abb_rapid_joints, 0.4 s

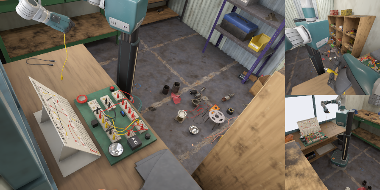R joints 120 50 -117 99 157 -99 -52, 351 -158 1165, -58 -22 -78, -35 94 0, 0, tips 18 35 106, 19 56 108, 7 45 63, -10 43 56, -22 42 51. Torso joints 725. Base. Camera 1112 546 1791, -64 -19 -74, -43 89 14
MoveAbsJ [120.1,49.9,-116.5,99.3,157.3,-98.7,-51.6], vmax, fine, tool0;
g_MoveTo 0.1;
Set_thumb [18.2,35.4,105.8];
Set_index [18.5,56.3,107.8];
Set_middle [6.7,44.7,63.1];
Set_ring [-9.8,43.3,55.8];
Set_little [-22.3,41.8,50.7];
Set_torso [725.2];
Set_base [0.0,0.0,0.0];

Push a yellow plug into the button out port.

MoveAbsJ [117.6,48.3,-111.6,105.9,158.1,-90.7,-44.5], vmax, fine, tool0;
g_MoveTo 0.0;
Set_thumb [18.5,43.2,101.8];
Set_index [19.6,48.5,103.6];
Set_middle [6.7,44.8,63.1];
Set_ring [-9.9,43.5,55.6];
Set_little [-22.1,41.8,50.5];
